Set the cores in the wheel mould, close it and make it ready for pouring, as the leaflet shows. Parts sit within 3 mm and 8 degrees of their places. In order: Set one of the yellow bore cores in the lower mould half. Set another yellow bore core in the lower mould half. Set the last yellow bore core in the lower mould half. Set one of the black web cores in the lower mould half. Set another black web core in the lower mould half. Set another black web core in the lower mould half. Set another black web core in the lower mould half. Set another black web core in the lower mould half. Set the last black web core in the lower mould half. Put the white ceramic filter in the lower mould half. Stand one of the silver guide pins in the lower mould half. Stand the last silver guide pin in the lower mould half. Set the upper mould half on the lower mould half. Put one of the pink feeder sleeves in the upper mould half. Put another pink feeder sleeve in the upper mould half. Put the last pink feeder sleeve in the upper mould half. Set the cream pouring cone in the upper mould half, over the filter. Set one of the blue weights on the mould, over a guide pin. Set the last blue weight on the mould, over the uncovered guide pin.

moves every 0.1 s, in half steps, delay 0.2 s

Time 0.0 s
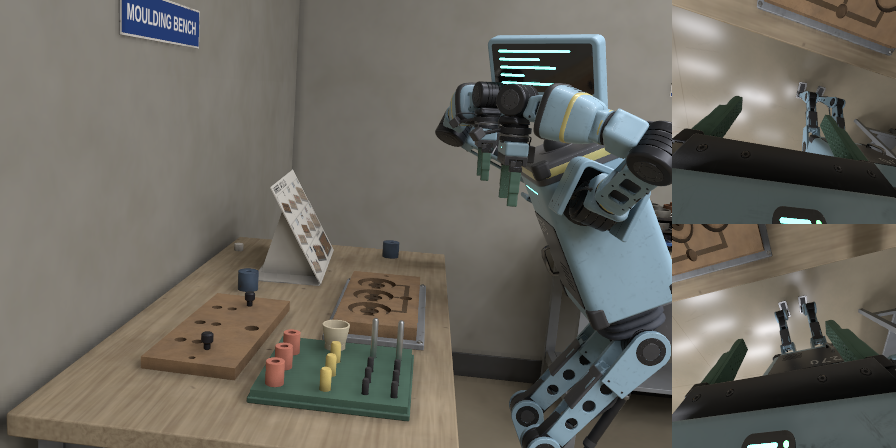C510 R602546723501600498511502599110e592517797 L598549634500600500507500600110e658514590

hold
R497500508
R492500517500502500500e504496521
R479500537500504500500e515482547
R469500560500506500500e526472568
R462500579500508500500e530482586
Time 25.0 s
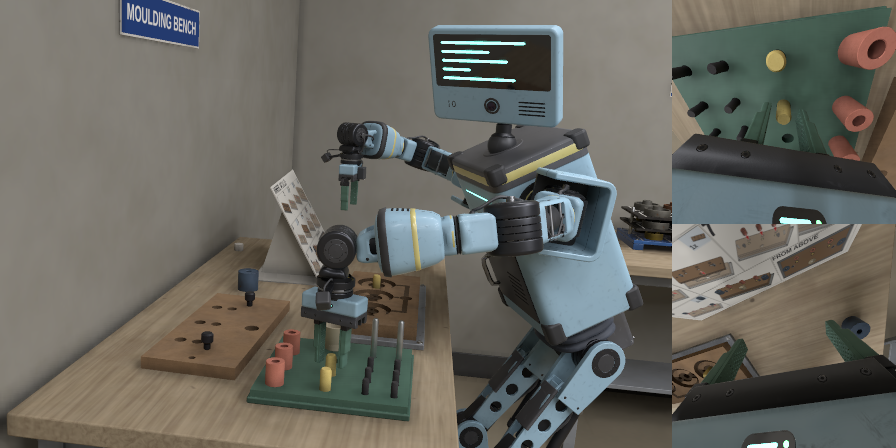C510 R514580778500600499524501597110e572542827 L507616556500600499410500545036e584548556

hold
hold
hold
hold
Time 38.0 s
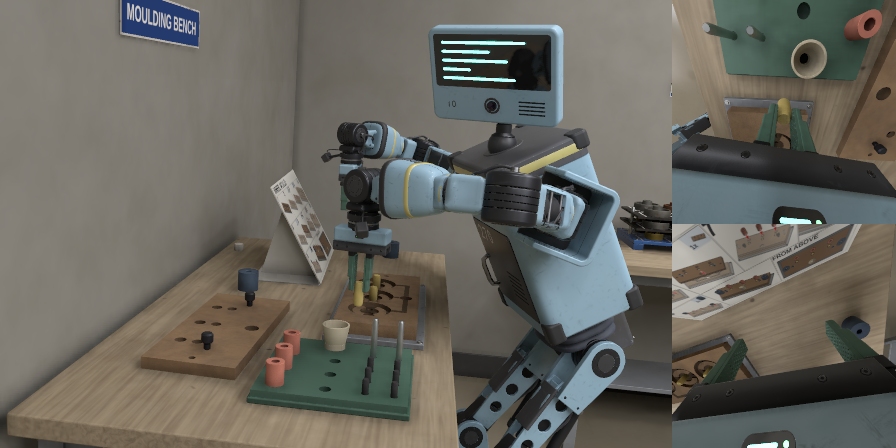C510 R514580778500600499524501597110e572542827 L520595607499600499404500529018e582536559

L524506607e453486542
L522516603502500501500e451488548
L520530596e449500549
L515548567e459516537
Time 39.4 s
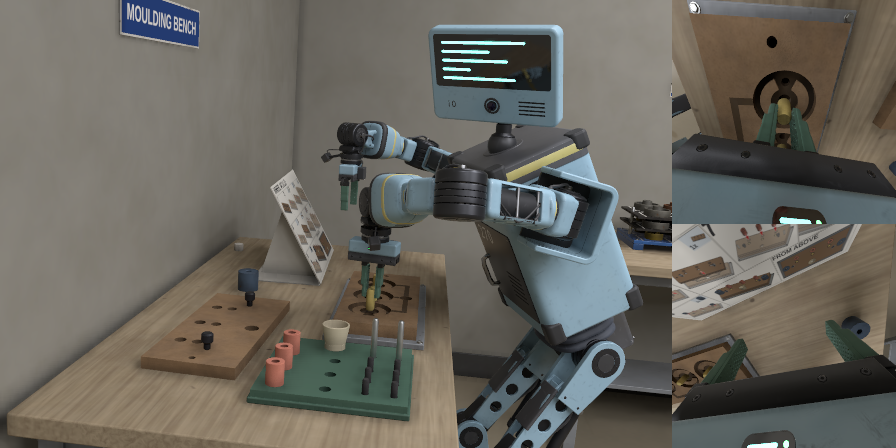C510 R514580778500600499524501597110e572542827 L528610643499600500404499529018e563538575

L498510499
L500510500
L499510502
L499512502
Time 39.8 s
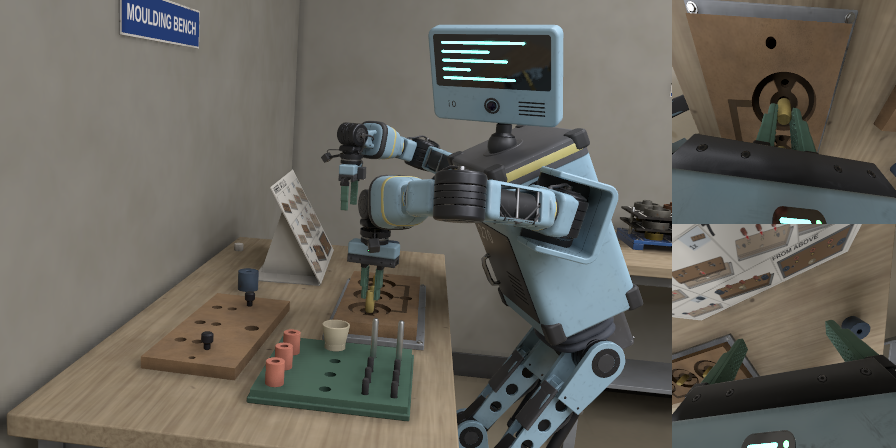C510 R514580778500600499524501597110e572542827 L528611643499600500404499529018e563538575

L500512500
L501510498
L501510498
L500512500
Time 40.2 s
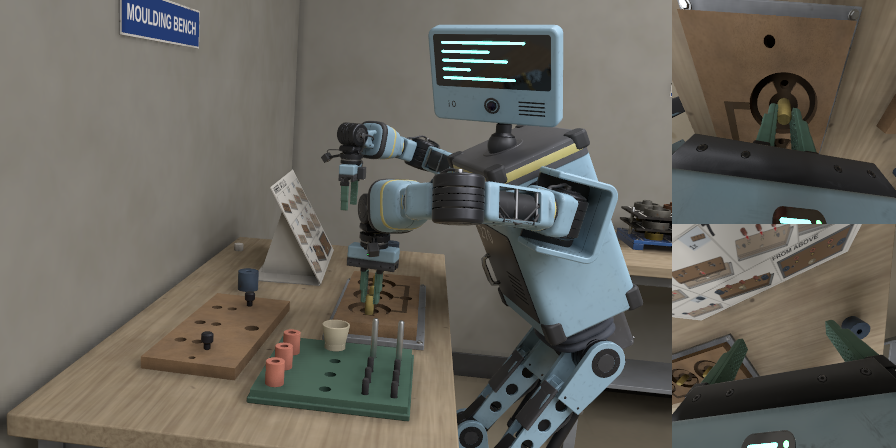C510 R514580778500600499524501597110e572542827 L528613643499600500404499529018e562540576

L498510499
L498508499
L500506500
hold
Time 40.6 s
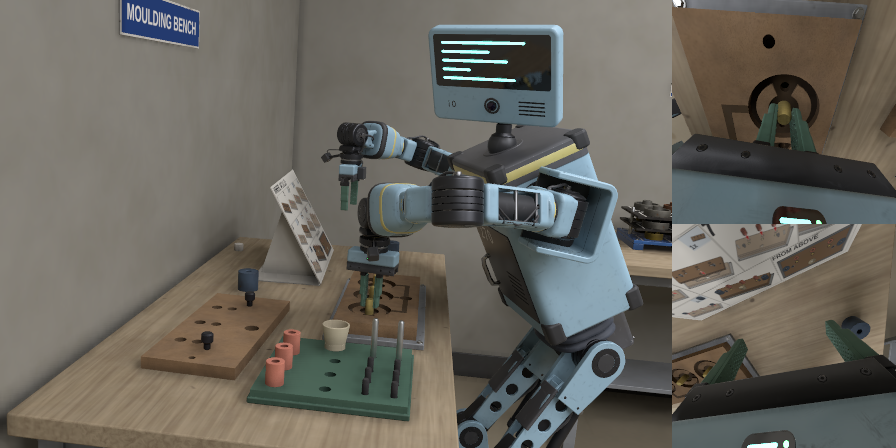C510 R514580778500600499524501597110e572542827 L528616643499600500404499529018e562541576

hold
L500504500500500500514
L500504500500500500511
hold
hold
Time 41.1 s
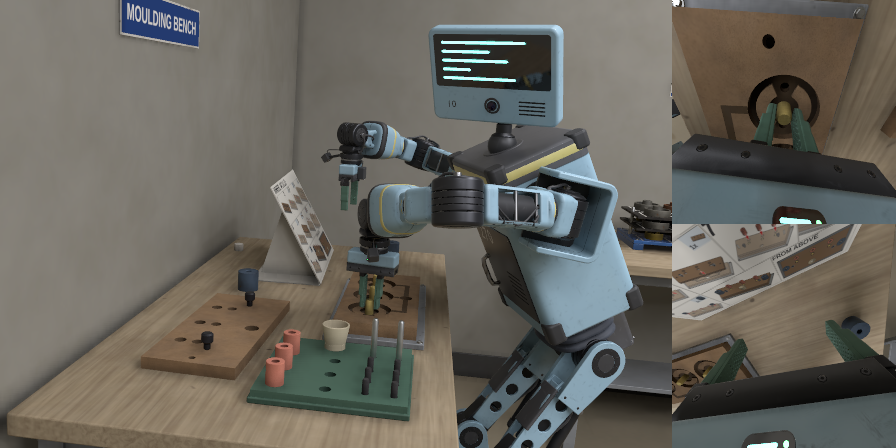C510 R514580778500600499524501597110e572542827 L528616643499600500404499529030e562541576

L500492500
L500480500
L500464500
L502450497
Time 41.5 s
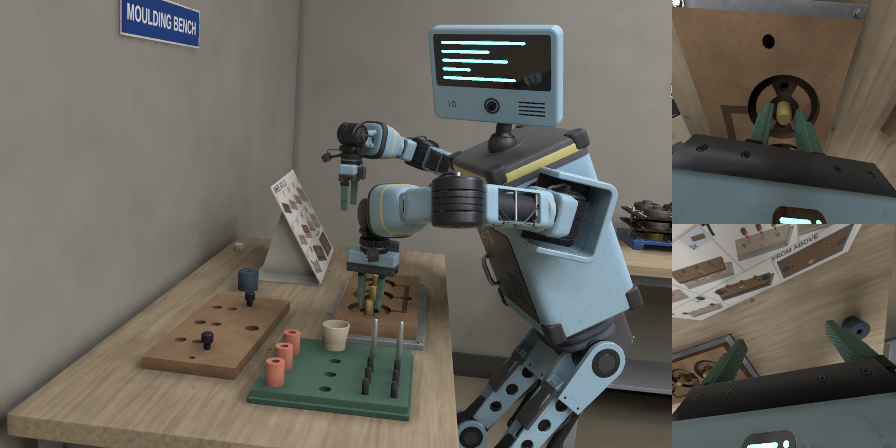C510 R514580778500600499524501597110e572542827 L528615643499600500404499529029e562541576

L503436482500500500503e519466485
L506426456e539462469
L510434432e554476453
L514458410501500498496e567490443
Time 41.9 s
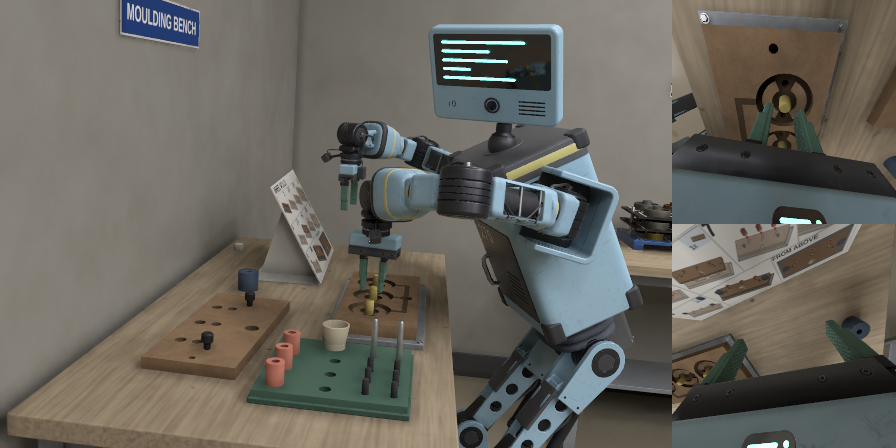C510 R514580779500600499524501597110e572542827 L528603640499600500404499529032e564536574

L515478395
L514490390
L515500388498500499500
L514500390
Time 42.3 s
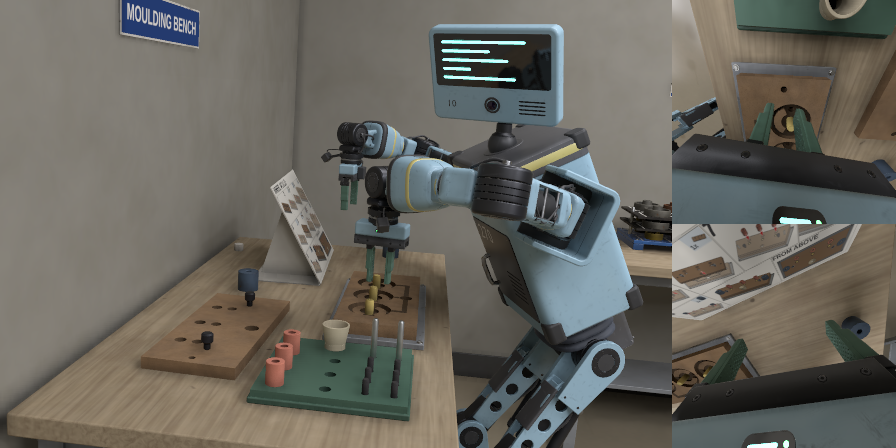C510 R514580778500600499524501597110e572542827 L531595620499600500404499529028e579533562

L514500390
L514500390e572516469
L514502387
L512504389
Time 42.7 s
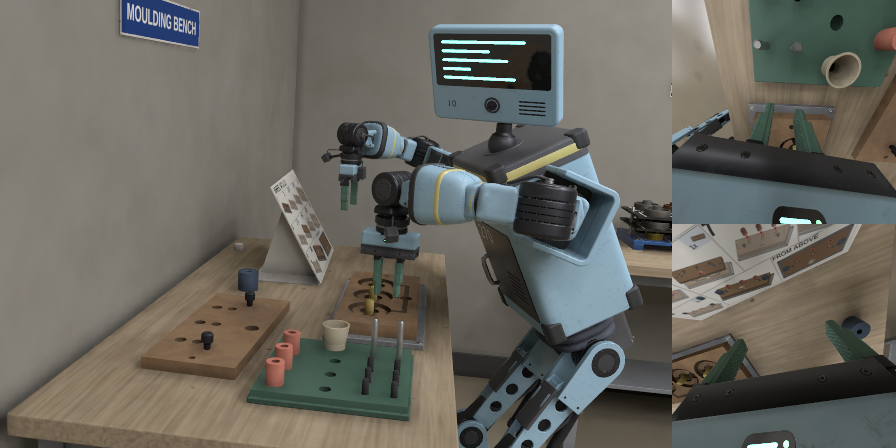C510 R514580778500600499524501597110e572542827 L534595596500600500404500529028e595539551

L514516393
L513530397
L510548415
L507566445
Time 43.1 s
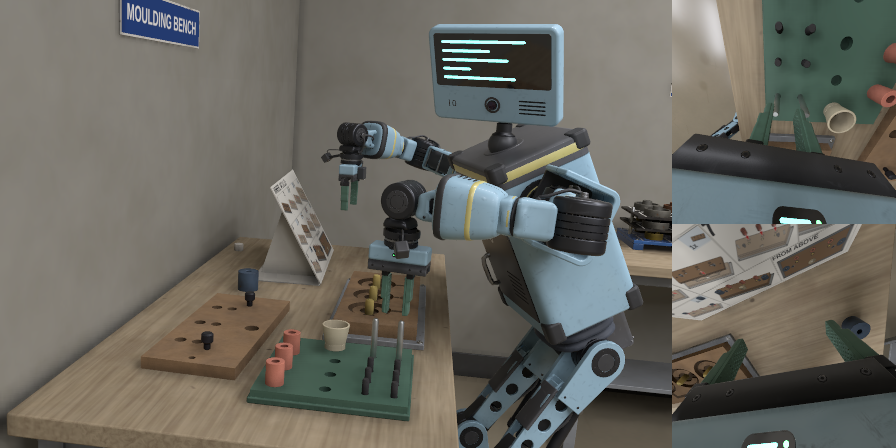C510 R514580778500600499524501597110e572542827 L537597572500600500404500529028e609543546

L503564472
L500546490
L500526497
L500512500
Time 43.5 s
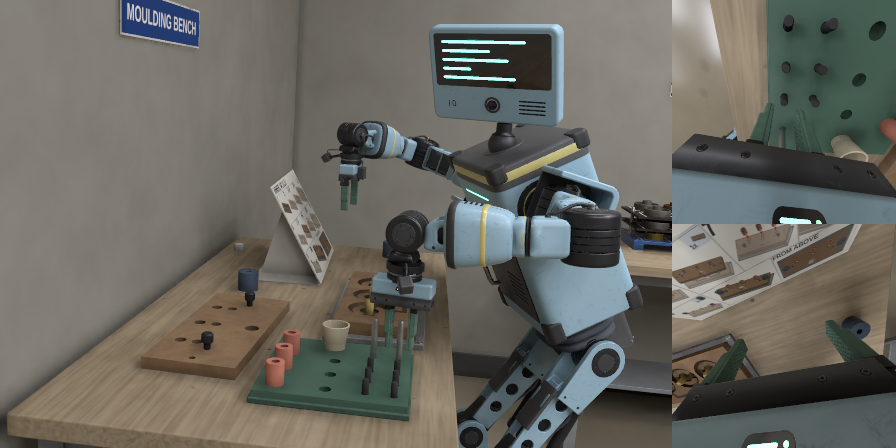C510 R514580778500600499524501597110e572542827 L538610561500600499404500529028e614548545

hold
hold
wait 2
L500510500
L498520499
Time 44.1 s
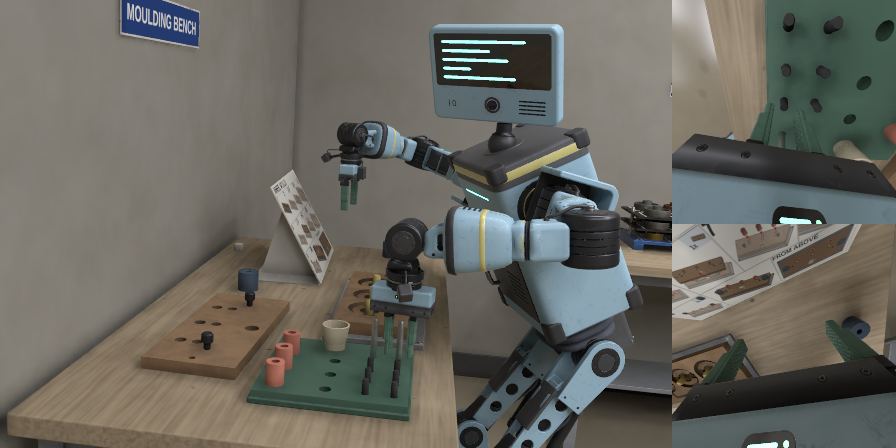C510 R514580778500600499524501597110e572542827 L538612561500600499404500529028e614548545

L500524497
L501522498
L500514500
hold
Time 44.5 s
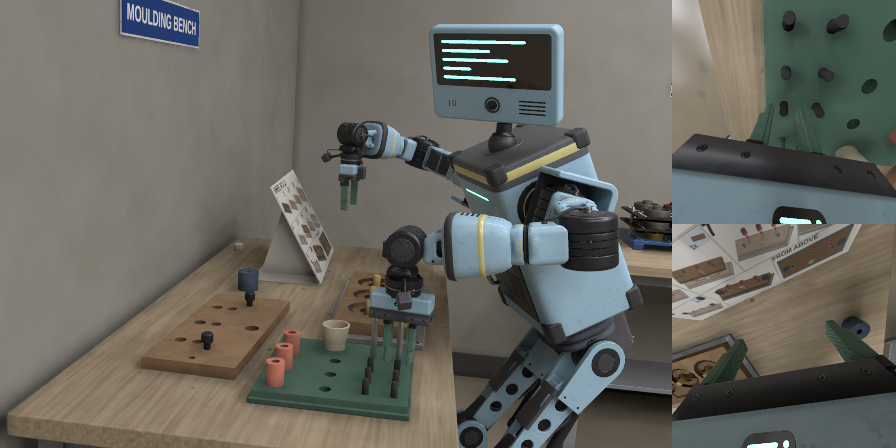C510 R514580778500600499524501597110e572542827 L538616561500600499404500529028e613549545

hold
L500500500498500499472
hold
hold
hold
